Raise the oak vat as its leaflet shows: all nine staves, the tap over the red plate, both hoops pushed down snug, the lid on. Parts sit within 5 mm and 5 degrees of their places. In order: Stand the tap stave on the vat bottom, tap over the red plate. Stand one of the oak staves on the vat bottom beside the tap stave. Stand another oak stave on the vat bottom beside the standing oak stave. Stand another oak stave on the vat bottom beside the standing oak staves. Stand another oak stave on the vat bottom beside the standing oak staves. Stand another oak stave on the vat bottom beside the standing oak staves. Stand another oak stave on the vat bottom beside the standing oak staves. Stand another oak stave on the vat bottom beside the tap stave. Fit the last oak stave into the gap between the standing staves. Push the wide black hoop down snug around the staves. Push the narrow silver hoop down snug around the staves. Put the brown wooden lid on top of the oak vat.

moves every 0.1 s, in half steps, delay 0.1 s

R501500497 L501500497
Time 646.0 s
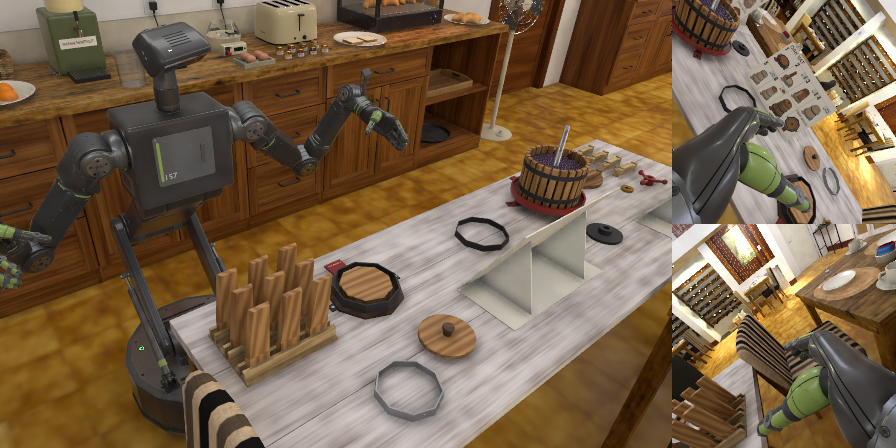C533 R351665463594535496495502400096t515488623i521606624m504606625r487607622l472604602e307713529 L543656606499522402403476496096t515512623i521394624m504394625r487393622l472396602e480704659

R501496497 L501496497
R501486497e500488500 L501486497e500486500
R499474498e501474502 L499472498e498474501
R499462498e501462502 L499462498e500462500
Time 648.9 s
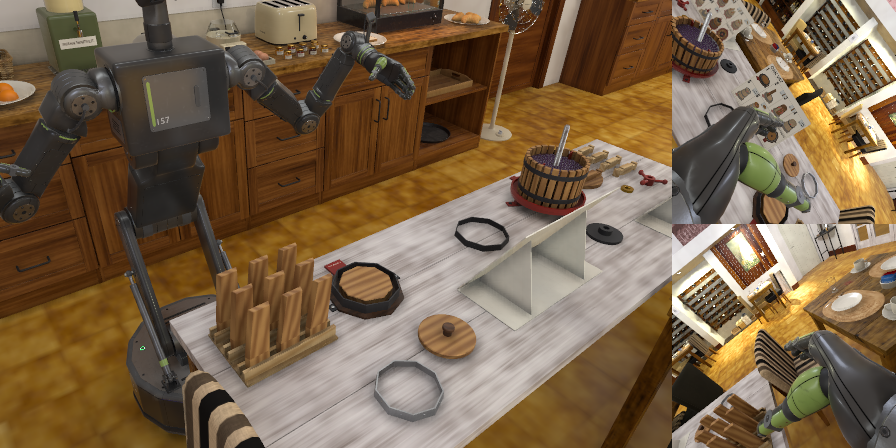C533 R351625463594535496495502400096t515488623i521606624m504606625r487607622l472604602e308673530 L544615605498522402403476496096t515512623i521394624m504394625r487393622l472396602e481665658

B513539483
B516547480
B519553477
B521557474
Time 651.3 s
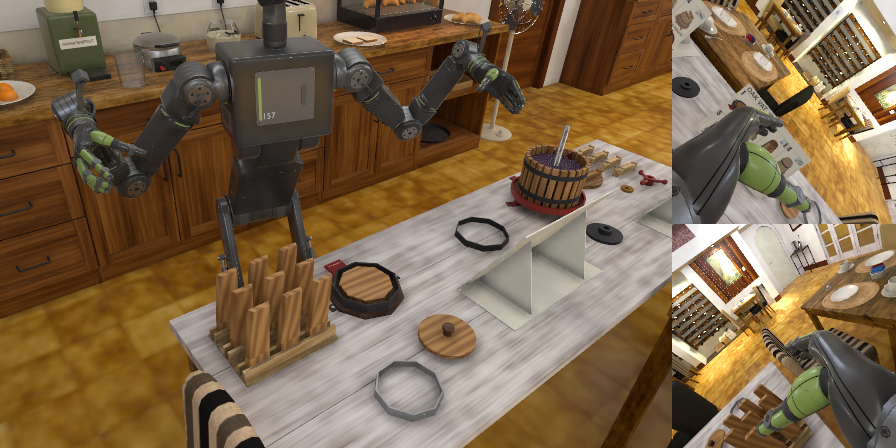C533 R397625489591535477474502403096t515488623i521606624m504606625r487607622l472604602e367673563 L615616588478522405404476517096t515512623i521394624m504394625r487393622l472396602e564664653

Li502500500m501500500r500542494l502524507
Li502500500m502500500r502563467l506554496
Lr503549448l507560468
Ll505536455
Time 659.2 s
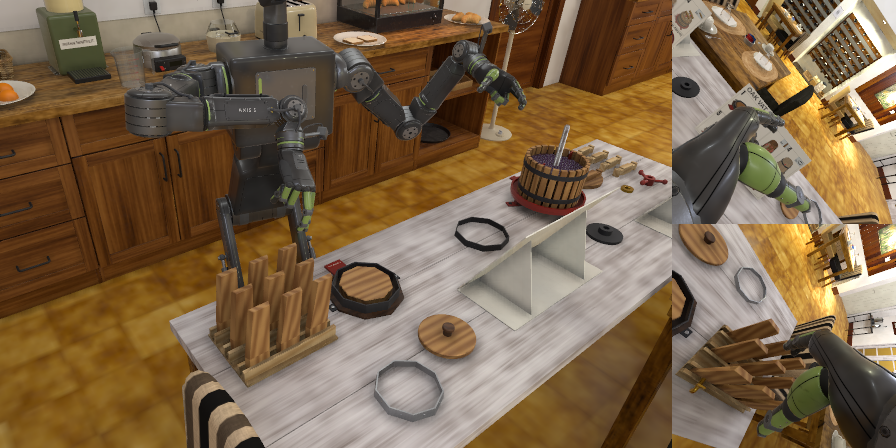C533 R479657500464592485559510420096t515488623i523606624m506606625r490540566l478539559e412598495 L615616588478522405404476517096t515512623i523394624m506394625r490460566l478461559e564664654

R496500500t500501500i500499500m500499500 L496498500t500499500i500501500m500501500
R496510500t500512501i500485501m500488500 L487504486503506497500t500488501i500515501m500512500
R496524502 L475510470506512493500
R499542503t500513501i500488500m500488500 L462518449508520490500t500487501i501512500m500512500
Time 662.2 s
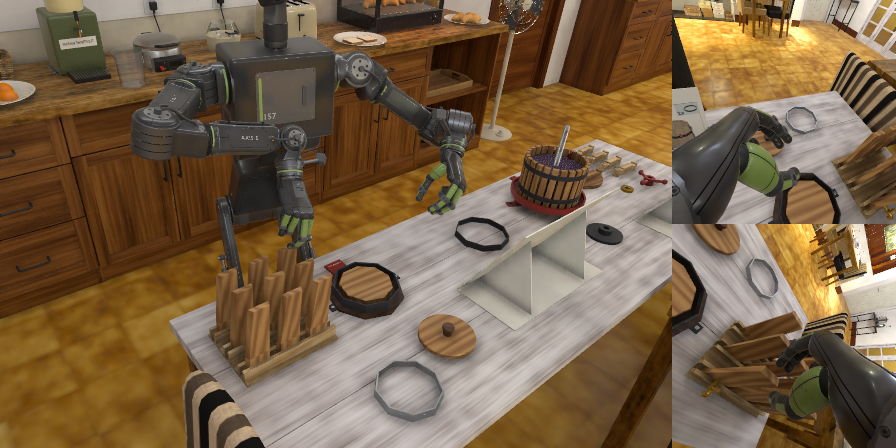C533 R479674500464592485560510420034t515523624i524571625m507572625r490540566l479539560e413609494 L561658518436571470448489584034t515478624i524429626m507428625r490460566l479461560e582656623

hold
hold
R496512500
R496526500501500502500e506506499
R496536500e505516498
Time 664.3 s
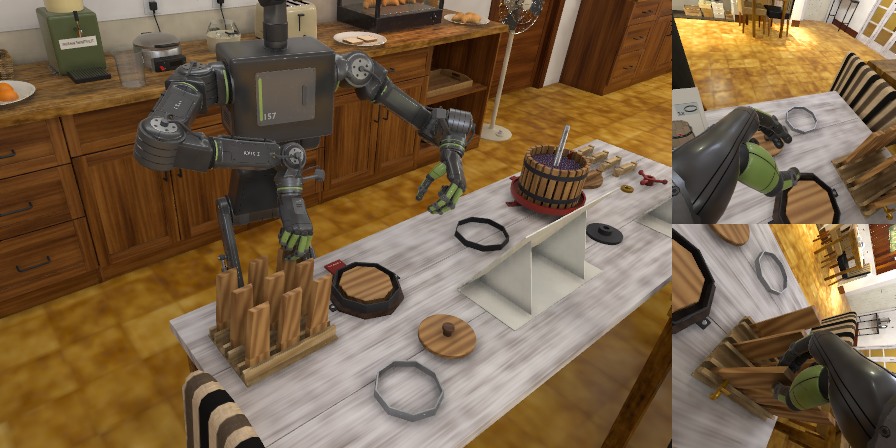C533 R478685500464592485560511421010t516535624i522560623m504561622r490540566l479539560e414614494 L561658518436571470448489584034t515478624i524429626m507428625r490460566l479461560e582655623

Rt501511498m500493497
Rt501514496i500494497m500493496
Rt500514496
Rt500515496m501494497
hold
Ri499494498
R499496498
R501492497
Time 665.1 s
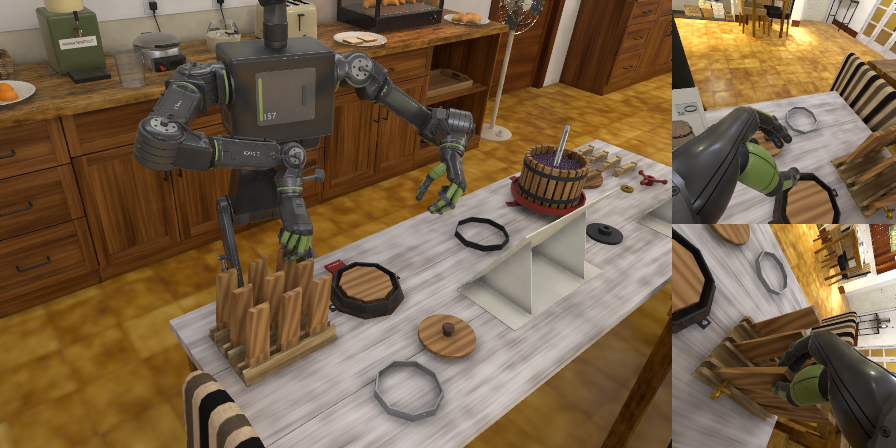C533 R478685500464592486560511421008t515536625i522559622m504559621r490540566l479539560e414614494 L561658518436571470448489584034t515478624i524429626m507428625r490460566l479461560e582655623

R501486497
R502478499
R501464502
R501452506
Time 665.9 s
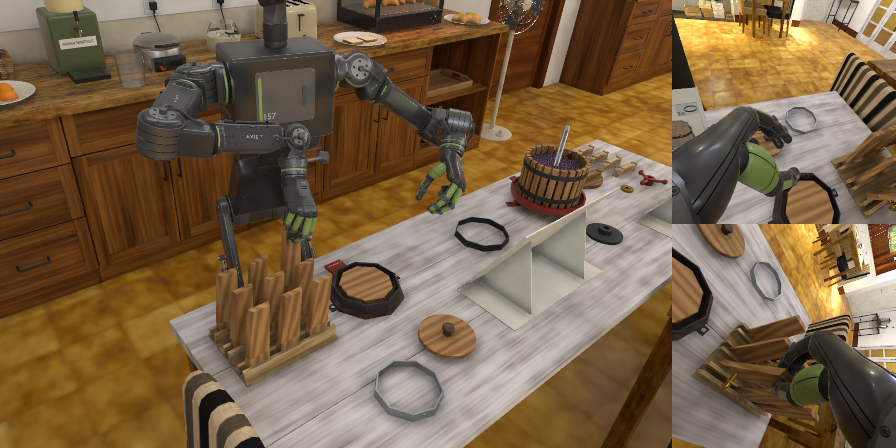C533 R482673503464592486560512421008t516536626i521559622m504558620r490540566l479539560e417608494 L561658518436571470448489584034t515478624i524429626m507428625r490460566l479461560e582655623

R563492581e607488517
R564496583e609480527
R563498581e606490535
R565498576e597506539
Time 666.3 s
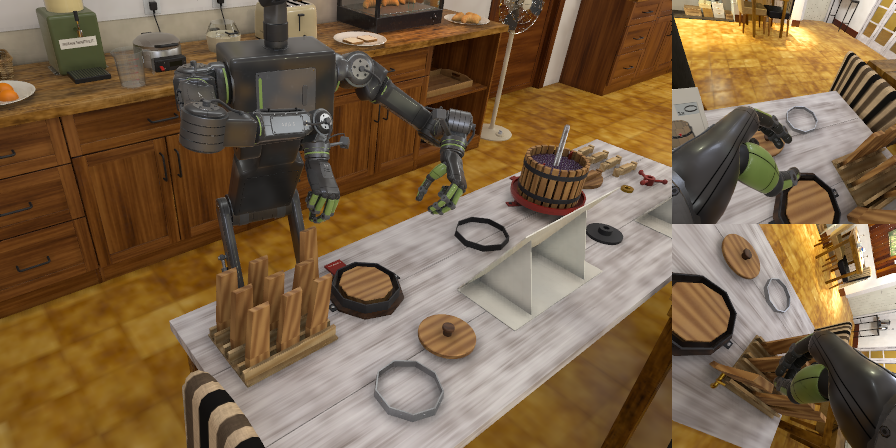C533 R495671520463592486560512421000t515546623i521556621m505554618r490540566l479539560e440605498 L561658518436571470448488584034t515478624i524429626m507428625r490460566l479461560e582656623

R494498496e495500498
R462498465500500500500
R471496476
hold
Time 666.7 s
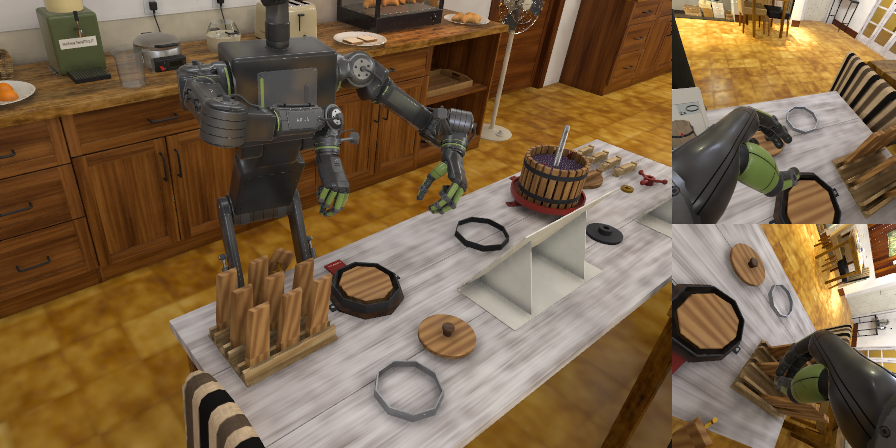C533 R498670524463592486560512421000t515546623i521556621m505554618r490540566l479539560e445604500 L561658518436571470448489584034t515478624i524429626m507428625r490460566l479461560e582655622

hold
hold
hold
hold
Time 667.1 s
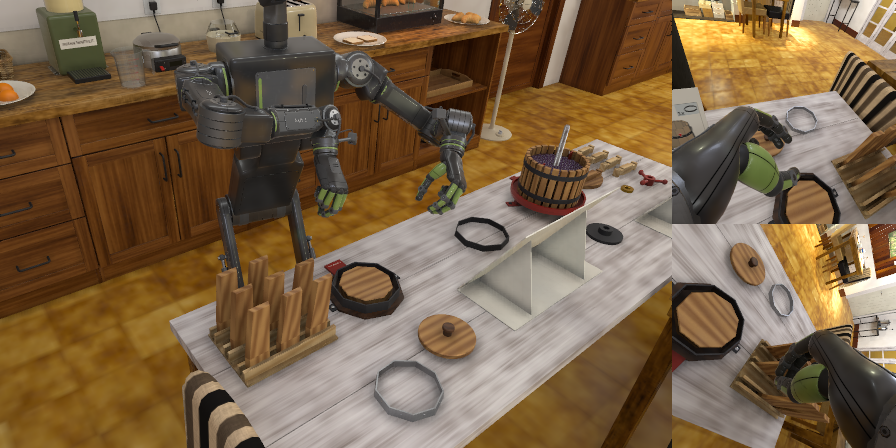C533 R498670524463592486560512421000t515546623i521556621m505554618r490540566l479539560e445604500 L561658518436571470448489584034t515478624i524429626m507428625r490460566l479461560e582655623

hold
R495498498t500502499i500499501m500501502 L496494502
R482494490500506500500t500475501i502517504m501519507 L496480506
R466488478500512500500 L497462508
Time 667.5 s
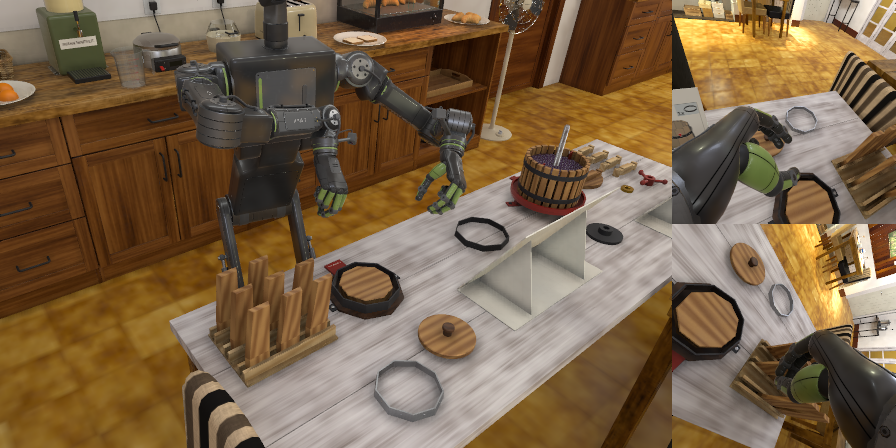C533 R498670523463592486560512421000t515546623i521556622m505554619r490540566l479539560e445604500 L561658518436571470448489584034t515478624i524429626m507428625r490460566l479461560e582655623

R443482458499522498500t500480501i502513502m502513503e442486483 L495440509
R426480439499528498500e428462487 L493420508
R417480434498532501500e416470485 L490404507
R414478436498534501500 L490398507
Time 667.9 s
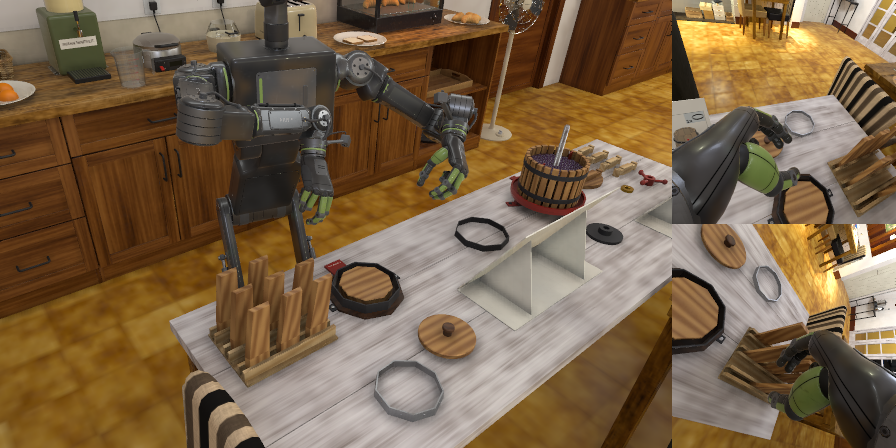C533 R488668515462592491548512413036t515522624i524572625m506572625r490540566l479539560e433600497 L560646520436571470448489584034t515478624i524429626m507428625r490460566l479461560e585651620

R414478436500536500500 L491398509
R415474433500536500500 L490398511
R414480432498536501500 L491402513
R412488432498536501500 L491406515
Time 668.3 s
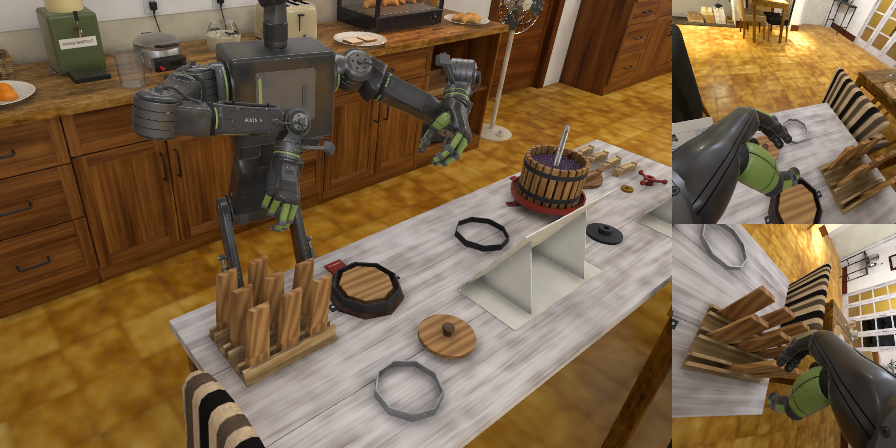C533 R469663501461592501524512404037t515521624i524573625m507572625r490540566l479539560e413599495 L559625521436571470447489584034t515478624i524429626m507428625r490460566l479461560e589641611

R409498436498536501500e416500514 L492402517
R407506437498538501500 L494396516
R412516441498540501500 L491396513
R415528449500538500500 L490404511e503428463
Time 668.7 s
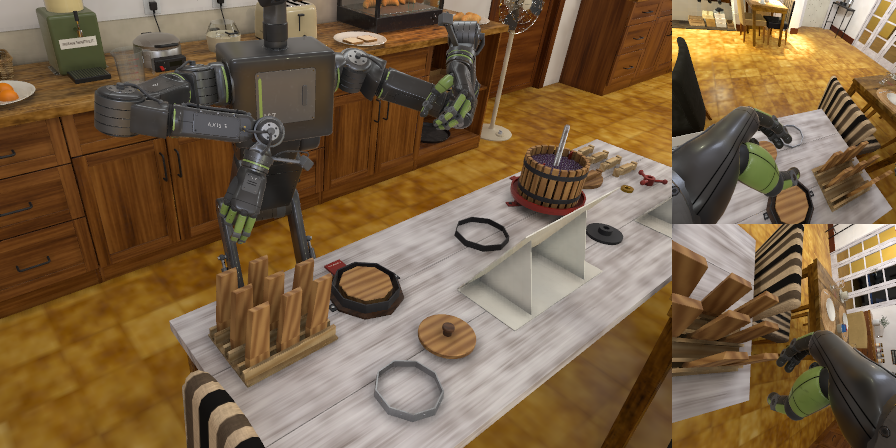C533 R451662487463592511496511401037t515521624i524573625m507572625r490540566l479539560e394599498 L558604524436571470447489584034t515478624i524429626m507428625r490460566l479461560e592629602

R418540456500538500500 L491418509e503432477
R421546461497538499500 L495432509e504438494
R421556468498538501500 L497450508e503452497
R423562471498540501500e468528512 L499464507e503468501
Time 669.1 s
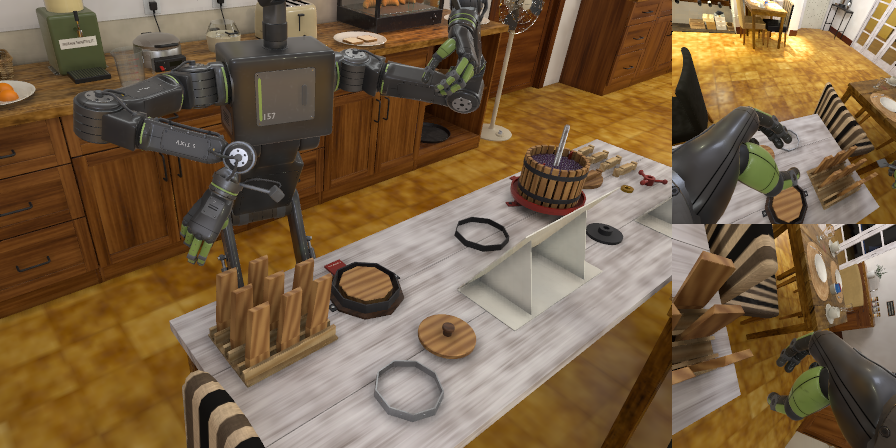C533 R433671477468592522468511406037t515521624i524573625m507572625r490540566l479539560e383604502 L556587526436571470448488584034t515478624i524429626m507428625r490460566l479461560e592615597

R427574474498540501500e482528508 L498484505
R430578472498538501500 L498492501
R430582477500538500500
R426576479499538498500 L499496503
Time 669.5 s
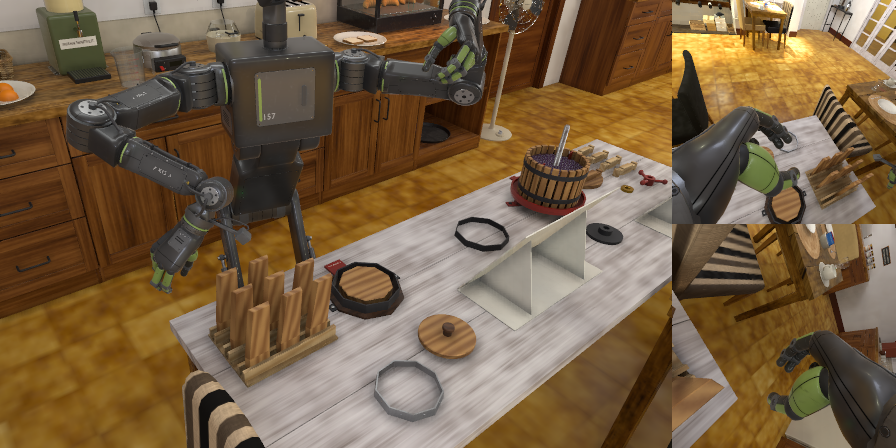C533 R418687471475592530442510419037t515521624i524573625m507572625r490540566l479539560e378611504 L556582527436571470448488584034t515478624i524429626m507428625r490460566l479461560e592611597

R424576482499538498500
R424576484501538497500
R425580495505536491500
R424582506507534486500e484526514
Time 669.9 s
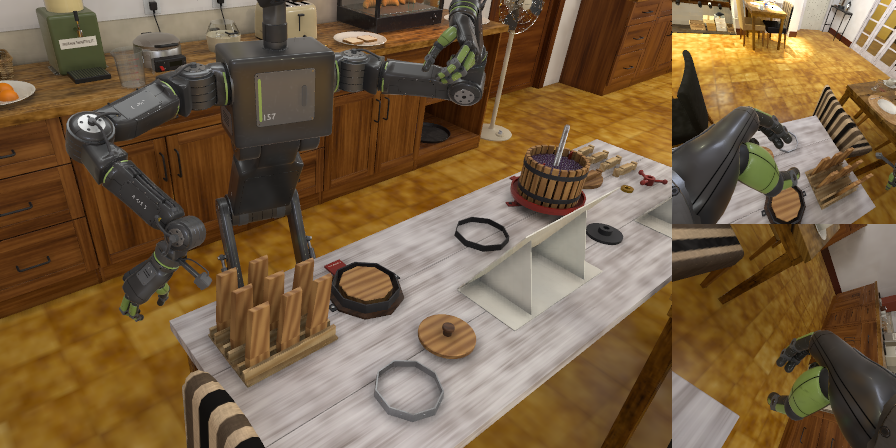C533 R402704467486592537422512439037t515521624i524573625m507572625r490540566l479539560e375618506 L556582527436571470448489584034t515478624i524429626m507428625r490460566l479461560e592611597

R428580524508530479500
R436572538510524473500
R443562554512516468500
R454548563511510466500
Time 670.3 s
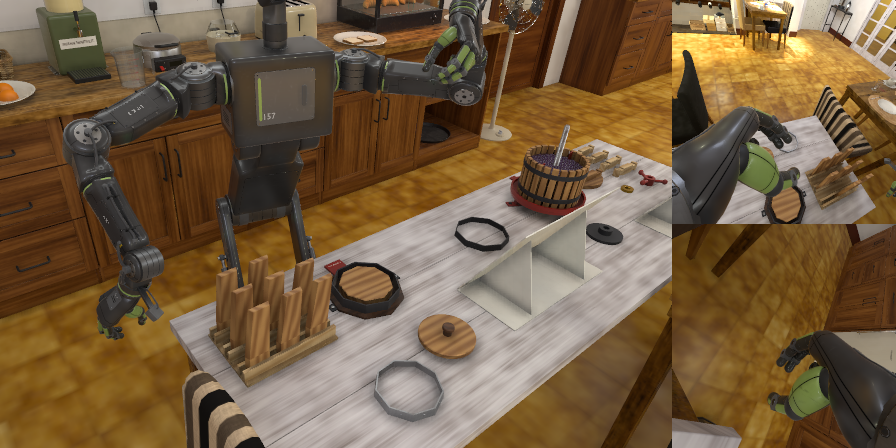C533 R388721471508589544413528459037t515521624i524573625m507572625r490540566l479539560e369624510 L556582526436571470448489584034t515478624i524429626m507428625r490460566l479461560e592611597

R464538569513506466500
R472532570512502464500
R476528573511500462500
R476528577511498462500
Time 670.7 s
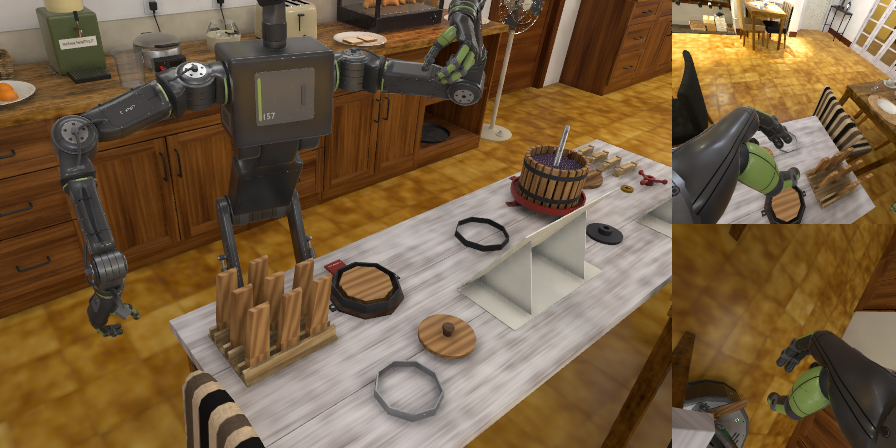C533 R380730485533579551422553467037t515521624i524573625m507572625r490540566l479539560e359625519 L556582527436571470448489584034t515478624i524429626m507428625r490460566l479461560e592611597

R476526577512498464500
R475524575512498464500
R475526575512498464500
R476528577511500462500
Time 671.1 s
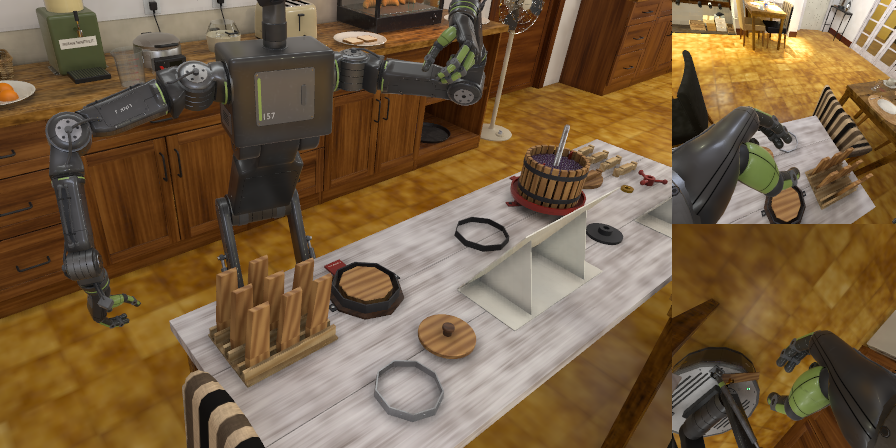C533 R376736502552563558440575473037t515521624i524573625m507572625r490540566l479539560e354626527 L556582527436571470448489584034t515478624i524429626m507428625r490460566l479461560e592611597

R478530582511502462500
R482528585509504463500
R486530594508508465500e501544517
R490532599508512465500
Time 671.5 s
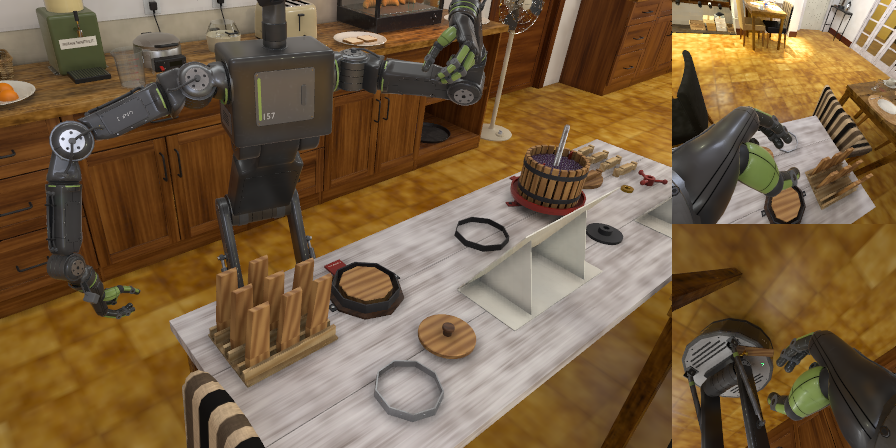C533 R371742519567541562463591480037t515521624i524573625m507572625r490540566l479539560e352633531 L556582526436571470448489584034t515478624i524429626m507428625r490460566l479461560e592611597

R496530592506516471500
R505524583505520478500
R510520579505522482500
R511518587503524483500
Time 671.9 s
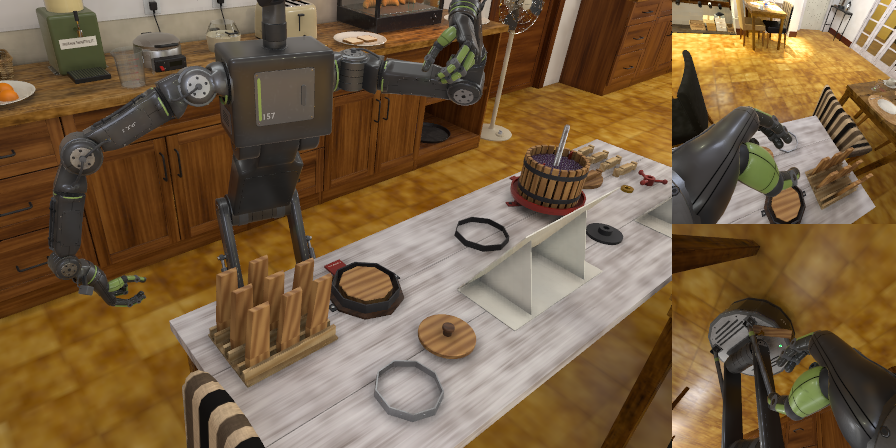C533 R371748538580522555482598488037t515521624i524573625m507572625r490540566l479539560e352643538 L556582526436571470448489584034t515478624i524429626m507428625r490460566l479461560e592611597

R512518593504526485500
R519516599503532488500
R525516603503536488500
R526518605504536489500
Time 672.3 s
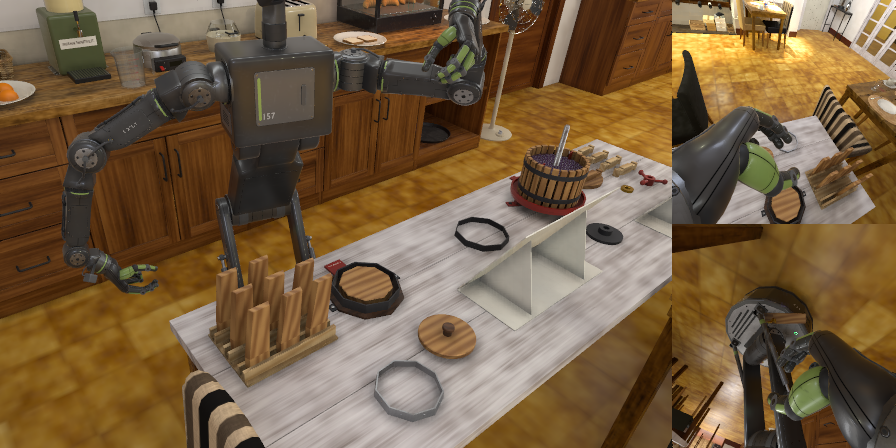C533 R375752556592510538491599494037t515521624i524573625m507572625r490540566l479539560e349651556 L556582527436571470448489584034t515478624i524429626m507428625r490460566l479461560e592611597

R526520605504536489500
R524516595502534490500e525536607
R520512581503530492500e531532596
R514508560504522494500e529524568
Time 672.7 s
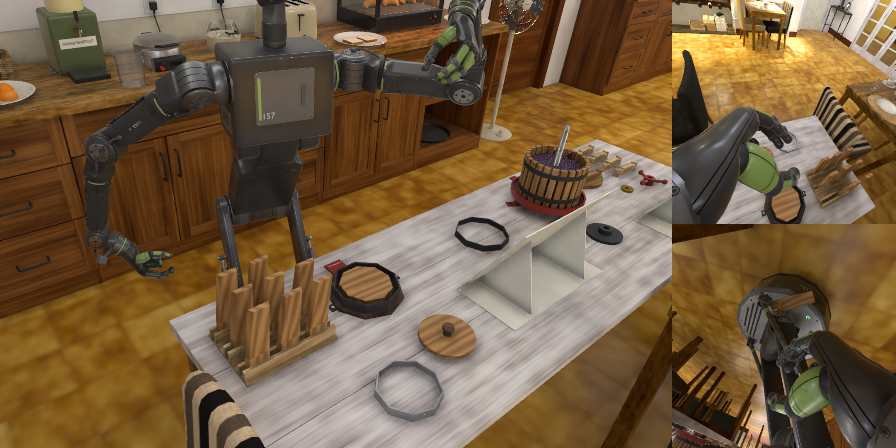C533 R380755577599502513499600497037t515521624i524573625m507572625r490540566l479539560e351658579 L556582527436571470448489584034t515478624i524429626m507428625r490460566l479461560e592611597

R511506539502514495500e524518544
R508502518e513510525
R504500505500502500500e504502509
hold
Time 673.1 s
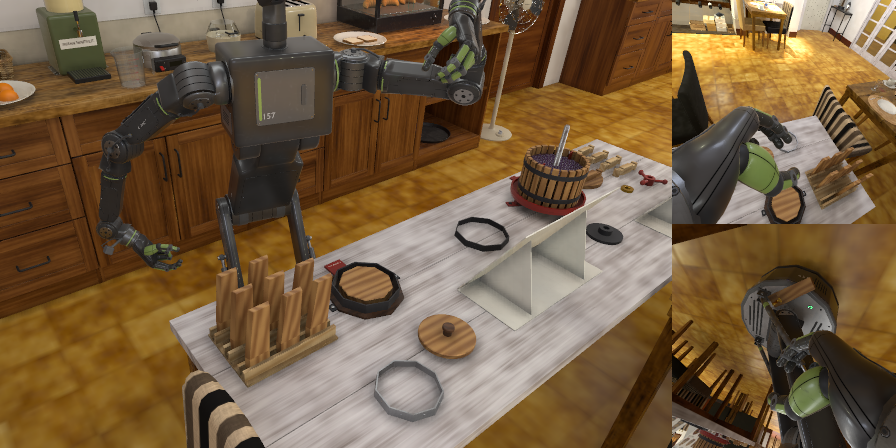C533 R383757586600498502502600499037t515521624i524573625m507572625r490540566l479539560e356662590 L556582527436571470448489584034t515478624i524429626m507428625r490460566l479461560e592611597

hold
R500498500
R500498500
L502500499
L505500498
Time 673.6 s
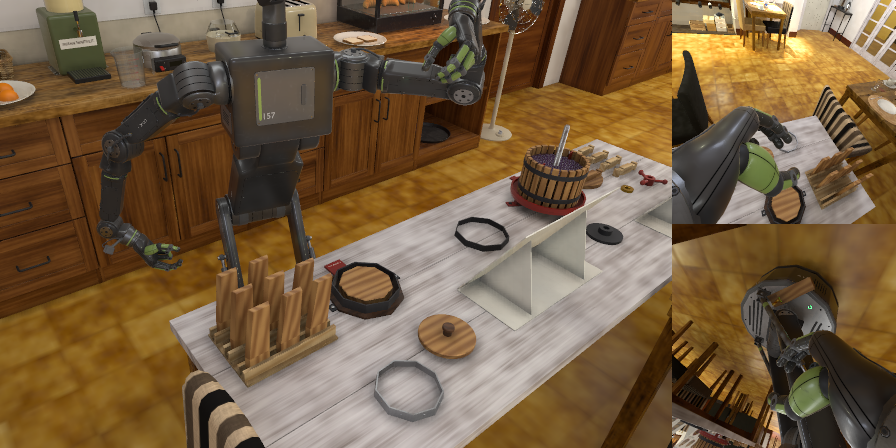C533 R383757586600499502502600499037t515521624i524573625m507572625r490540566l479539560e356661590 L556582527436571470448489584034t515478624i524429626m507428625r490460566l479461560e592611597

hold
hold
hold
L500500500
Re507504515
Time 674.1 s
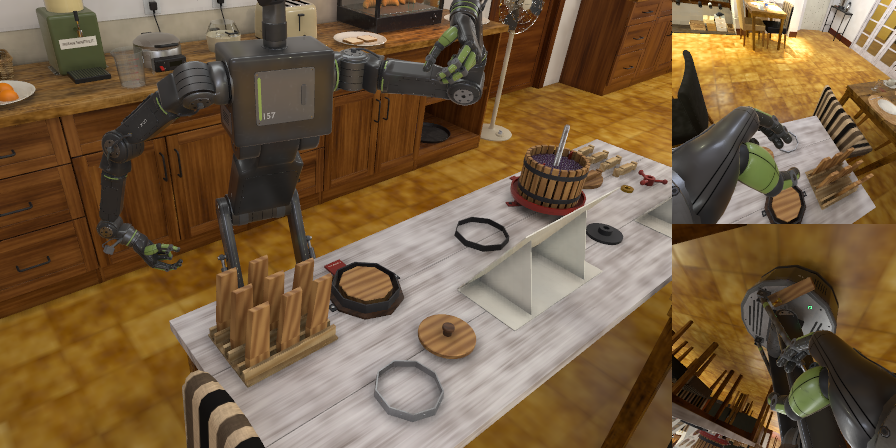C533 R383757586600498502502600499037t515521624i524573625m507572625r490540566l479539560e356661590 L556582527436571470448489584034t515478624i524429626m507428625r490460566l479461560e592611597

Re513508525
Re515508528
Re516510526
Re518510525
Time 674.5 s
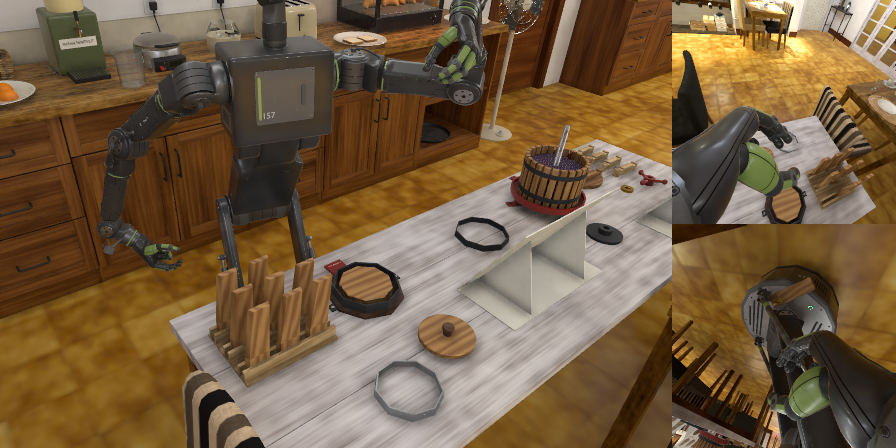C533 R383757586600498502502600499037t515521624i524573625m507572625r490540566l479539560e359662594 L556582527436571470448489584034t515478624i524429626m507428625r490460566l479461560e592611597

Re520512524
Re522514523
Re523516520
Re524516520
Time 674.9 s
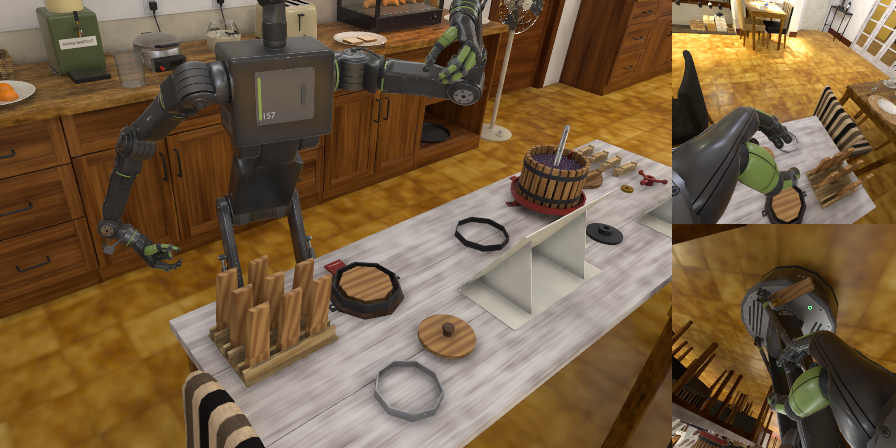C533 R383757586600499502502600499037t515521624i524573625m507572625r490540566l479539560e363665599 L556582527436571470448489584034t515478624i524429626m507428625r490460566l479461560e592611597

Re526518514
Re527518512
Re528520509
Re527520507
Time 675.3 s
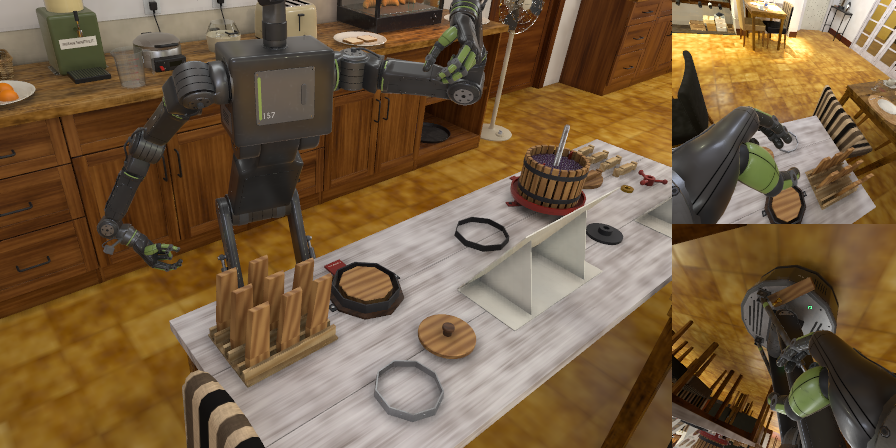C533 R383757586600499502501600499037t515521624i524573625m507572625r490540566l479539560e368668602 L556582527436571470448489584034t515478624i524429626m507428625r490460566l479461560e592611597

Re528520505
Re528520503
Re528522498
Re528522494
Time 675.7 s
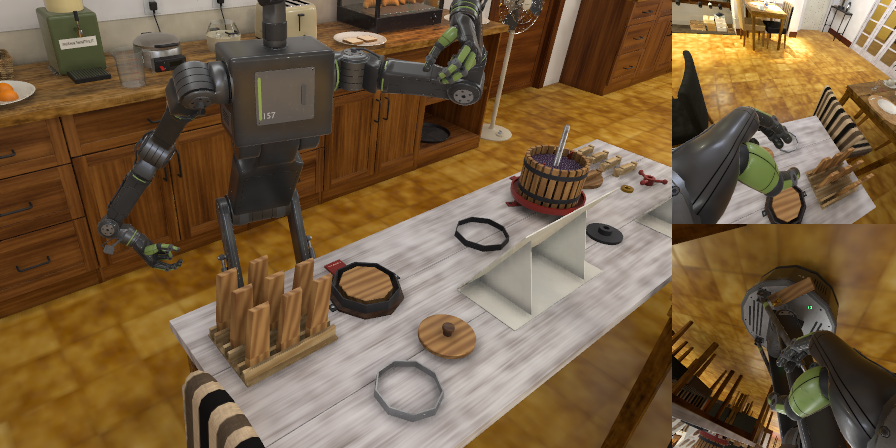C533 R383757586600499501501600499037t515521624i524573625m507572625r490540566l479539560e375672604 L556582527436571470448489584034t515478624i524429626m507428625r490460566l479461560e592611597

hold
hold
hold
hold
R500502500e502506499 L499502498
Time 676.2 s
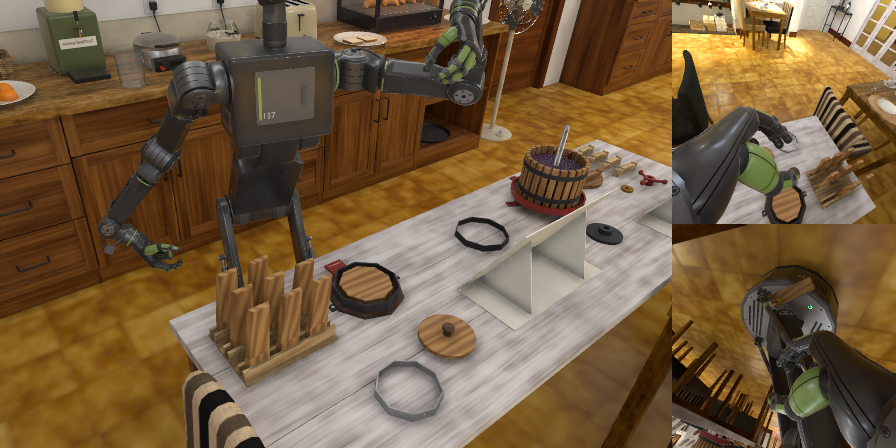C533 R383757586600498502502600499037t515521624i524573625m507572625r490540566l479539560e378675603 L556582527436571470448489584034t515478624i524429626m507428625r490460566l479461560e592611597

R500508500e502512499 L499508498e501508502
R500516500e500520500 L499516498e501516502
R500522500e500526500 L500522500e500522500
R499528498e501532502 L500528500e499530498
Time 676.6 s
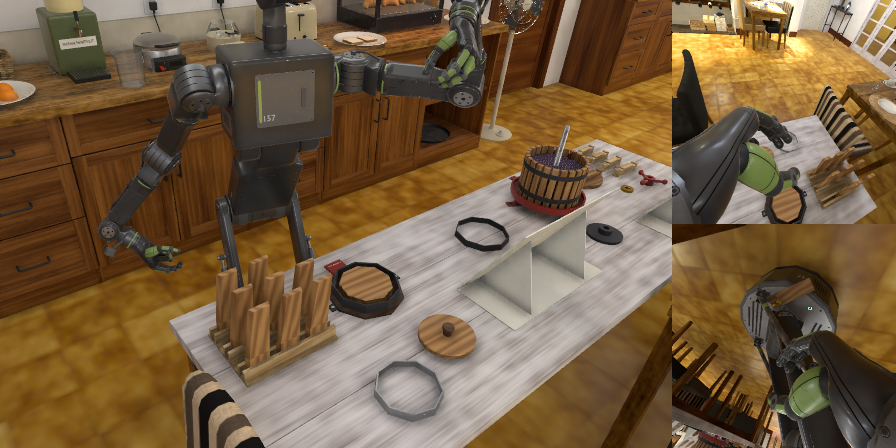C533 R383759586600498502502600499037t515521624i524573625m507572625r490540566l479539560e379677603 L556585527436571470448489584034t515478624i524429626m507428625r490460566l479461560e593613597

R500534500e498538501 L500536500e499536498
R500542500e498542495 L501542497e500542500
R500548500e496544486 L501546497e502544504
R499548498e496544486 L500548500e502544505
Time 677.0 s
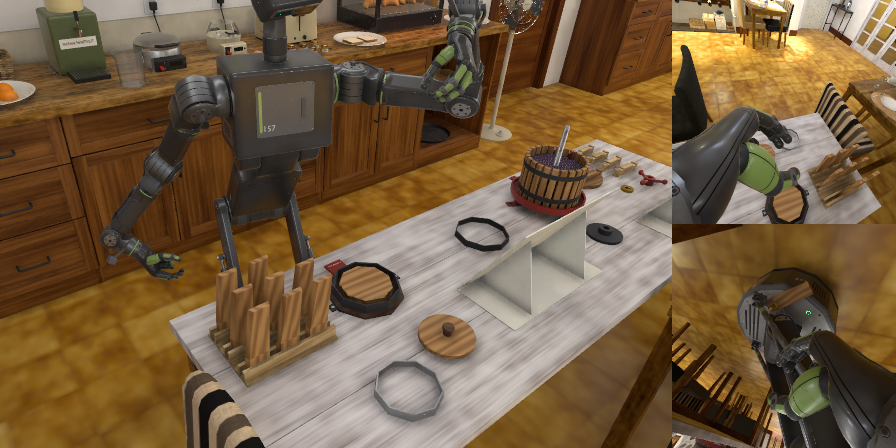C533 R383768586600498502502600499037t515521624i524573625m507572625r490540566l479539560e378684602 L556593527436571470448489584034t515478624i524429626m507428625r490460566l479461560e593621597

R499544498e497542493 L500544500e502542504
R500540500e500540500 L501540497e500540500
R500538500e501540502 L501538497e499538498
R502538499e501540502 L499540498e499540498
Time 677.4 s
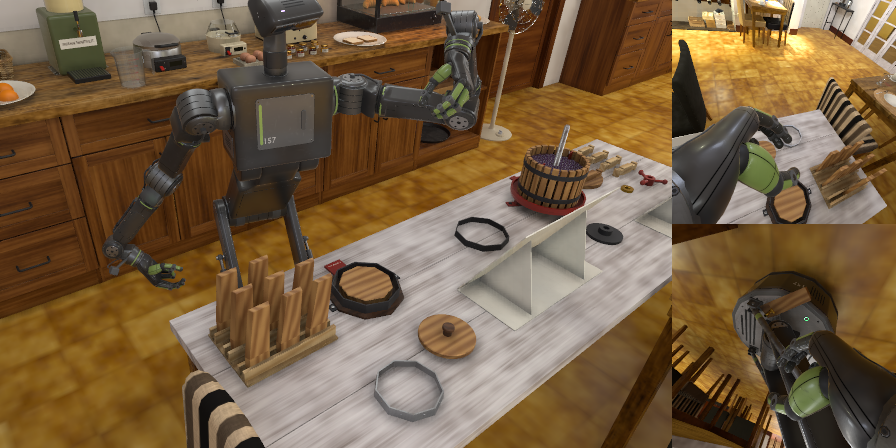C533 R383778586600498502502600499037t515521624i524573625m507572625r490540566l479539560e378694600 L556603527436571470448489584034t515478624i524429626m507428625r490460566l479461560e593630598

R502536499e499540503 L499538498e499538498
R500534500e500538504 L501536497e499536498
R500534500e500538504 L501534497e499536498
R499540498e498540496 L501540497e501538502
